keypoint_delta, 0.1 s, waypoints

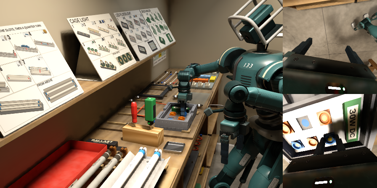R 222 620 1688, -1 100 0, 33 0 94, 33. L 286 492 945, 1 100 0, 62 0 78, 110. Base. Camera 675, -1 29 96, 100 2 0

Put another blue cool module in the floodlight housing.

R500510500511499531490499470 B500500500
